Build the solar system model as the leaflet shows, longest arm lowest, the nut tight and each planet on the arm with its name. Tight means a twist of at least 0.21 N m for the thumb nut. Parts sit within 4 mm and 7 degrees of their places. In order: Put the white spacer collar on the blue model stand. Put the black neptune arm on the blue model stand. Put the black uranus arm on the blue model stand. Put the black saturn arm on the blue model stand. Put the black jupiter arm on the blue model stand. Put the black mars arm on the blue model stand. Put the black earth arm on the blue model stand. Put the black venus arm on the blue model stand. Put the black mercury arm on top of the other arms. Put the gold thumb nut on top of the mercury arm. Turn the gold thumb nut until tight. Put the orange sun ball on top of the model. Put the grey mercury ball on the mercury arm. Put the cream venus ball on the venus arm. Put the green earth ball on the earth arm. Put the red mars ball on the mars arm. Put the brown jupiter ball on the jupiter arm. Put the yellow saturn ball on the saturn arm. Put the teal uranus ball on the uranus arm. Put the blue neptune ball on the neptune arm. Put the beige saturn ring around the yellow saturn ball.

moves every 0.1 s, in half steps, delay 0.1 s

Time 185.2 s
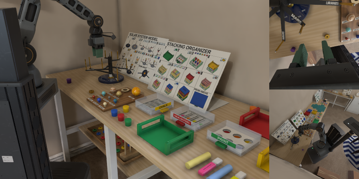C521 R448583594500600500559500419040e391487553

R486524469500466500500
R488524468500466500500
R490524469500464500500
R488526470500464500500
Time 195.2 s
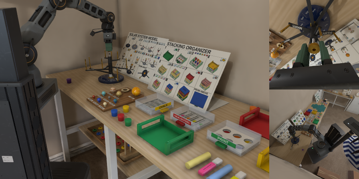C521 R463580629500600500496500600028e406502573

R501502497
R500504500
R500504500
R501504502
R500504500
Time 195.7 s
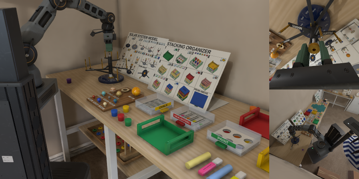C521 R463580629500600500496500600028e406502573

R500504500
hold
hold
hold
hold
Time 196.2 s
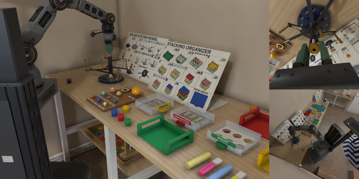C521 R463581629500600500496500600028e406503573

hold
R501500497
R501502497
R499504498
R500504500
R500504500
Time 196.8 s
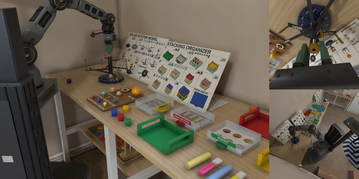C521 R463582628500600500496500600028e406503573

hold
R500502500
R500502500
hold
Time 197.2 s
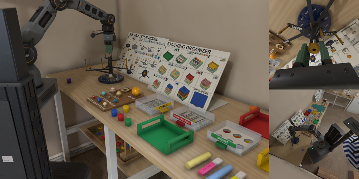C521 R463582628500600500496500600028e406503573

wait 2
R500500500
R498502501
R500504500
R500504500
hold
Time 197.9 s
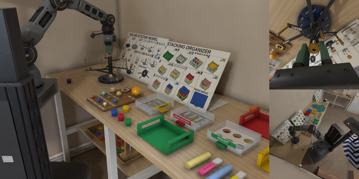C521 R463583628500600500496500600028e406503573

R499502498
hold
R500502500
hold
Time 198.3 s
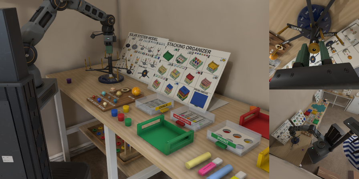C521 R463583628500600501496499600028e406503573

hold
hold
R500502500
hold
R500502500
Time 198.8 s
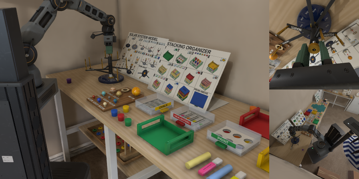C521 R463584628500600500496500600028e406503573

R500502500
R500504500
hold
hold
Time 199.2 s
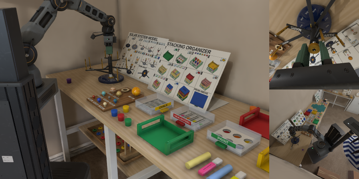C521 R463585628500600500496500600028e407503573

hold
R500502500
hold
R500504500
hold
R500504500
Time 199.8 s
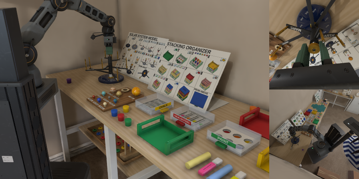C521 R463585628500600500496500600028e407504574

hold
hold
hold
R500502500
R500504500
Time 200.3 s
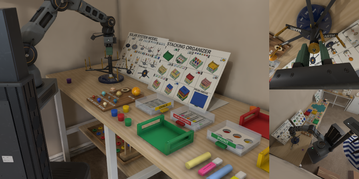C521 R463586628500600500496500600028e407504574

R500504500
R500502500
R500502500
R500504500
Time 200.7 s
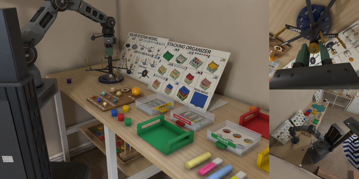C521 R463587628500600500496500600028e407504574

hold
hold
R500498500500500500496
hold
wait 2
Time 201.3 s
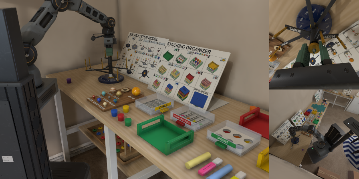C521 R463587628500600500496500600027e407504574

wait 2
R499500498500518500500
R499502498500540500500
R500500500500560500500
R500500500498576501500
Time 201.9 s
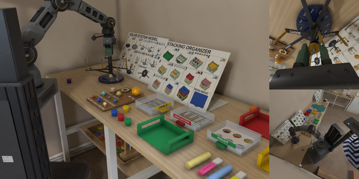C521 R463587628500600500521500598027e407504574

R500500500498582501500
R500500500500582500500
R500500500500584500500
R500498500500584500500
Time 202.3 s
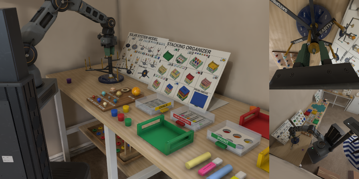C521 R463587628500600500578500563027e407504574

R500500500500584500500
R500498500500584500500
R500498500500584500500
R500498500500584500500
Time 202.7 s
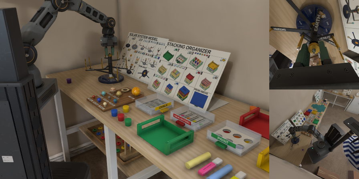C521 R463587629500600500600500508027e407504574

R499500498500580500500
R499500498500574500500
R500500500500560500500
R502500499500544500500
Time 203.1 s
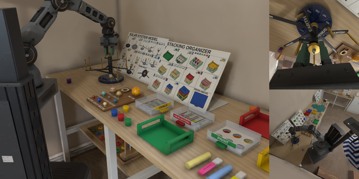C521 R463587629500600500593500464027e407504574

R502500499500524500500
hold
hold
R500500500500520500500
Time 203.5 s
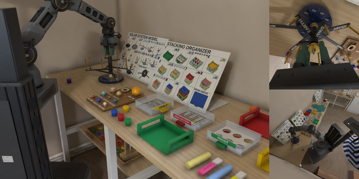C521 R463587629500600500589500454027e407504574

R500500500500542500500
R500500500500566500500
R500500500500584500500
R500500500500598500500
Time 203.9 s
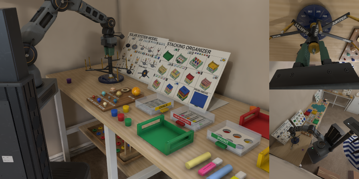C521 R463587629500600500554500416027e407504574

R500500500500604500500
R502500499498606501500
R502500499498606501500
R502500499500606500500
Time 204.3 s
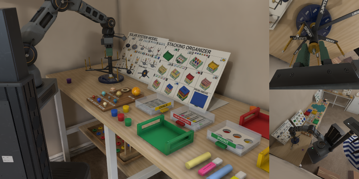C521 R463587629499600500490500401027e407504574

R501500497499608498500
R501498497499606498500
R501498497499608498500
R501498497500608500500
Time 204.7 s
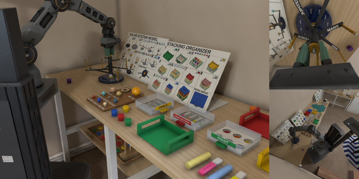C521 R463587629500600500418500443027e407504574

R501500497500608500500
R499500498500606500500
R499500498500604500500
R501500497498596501500
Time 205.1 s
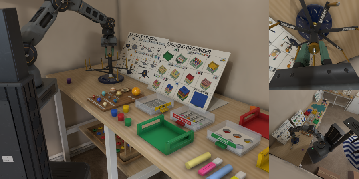C521 R463587629500600501400500507027e407504574

R501500497498582501500
R501500497500562500500
R499500498500544500500
R499500498500524500500
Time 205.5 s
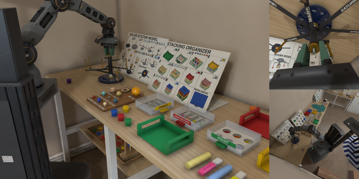C521 R463587629500600500414500552027e407504574

hold
hold
R499500498500500500514
R499500498500500500509
hold
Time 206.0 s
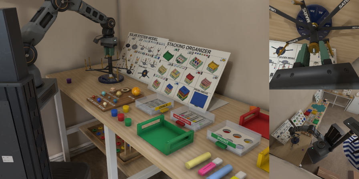C521 R463587629500600501417500555027e407504574

hold
hold
hold
hold
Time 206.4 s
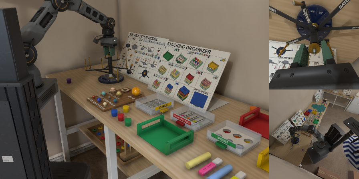C521 R463587628500600501417499555036e407504574

hold
R500488500
R500478500
R500470500
R501470502498498501500
R503472501498488501500
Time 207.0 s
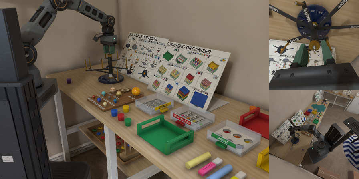C521 R463582628500600500416500555036e406503573

R502478499500472500500
R499486498500448500500
R500490500500426500500
R500496500500408500500
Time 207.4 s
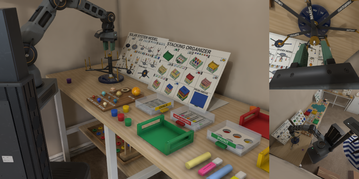C521 R463579628500600500403500523036e405502572

R500498500500396500500
R500500500500390500500
R500500500500388500500
R500500500500388500500
